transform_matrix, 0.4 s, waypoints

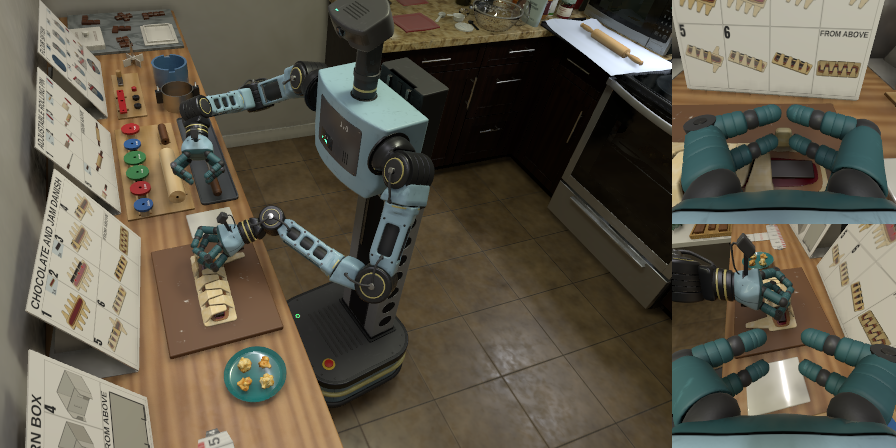R 458 -128 166, 31 81 -50, 93 -36 0, 29, tips 19 -23 109, 19 23 109, -19 23 109, -19 -23 109. L 542 27 83, 93 -18 -30, -19 -98 0, 4, tips 19 10 109, 19 -10 109, -19 -14 112, -19 13 112. Base. Camera 759 940 1076, -42 -59 -69, -86 51 8
right matrix: 0.182 0.934 0.308 0.458 0.469 -0.358 0.807 -0.128 0.864 -0.002 -0.503 0.166; gripper: 0.029; thumb: 0.019 -0.023 0.109; index: 0.019 0.023 0.109; middle: -0.019 0.023 0.109; ring: -0.019 -0.023 0.109
left matrix: 0.298 -0.193 0.935 0.542 -0.058 -0.981 -0.184 0.027 0.953 0.000 -0.304 0.083; gripper: 0.004; thumb: 0.019 0.010 0.109; index: 0.019 -0.010 0.109; middle: -0.019 -0.014 0.112; ring: -0.019 0.013 0.112
base: 0.000 0.000 0.000

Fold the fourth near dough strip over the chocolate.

right matrix: 0.183 0.934 0.308 0.459 0.469 -0.358 0.807 -0.129 0.864 -0.003 -0.503 0.166; thumb: 0.019 -0.022 0.109; ring: -0.019 -0.024 0.109
left matrix: 0.292 -0.185 0.939 0.539 -0.054 -0.983 -0.177 0.027 0.955 0.001 -0.297 0.078; middle: -0.019 -0.009 0.109; ring: -0.019 0.009 0.109
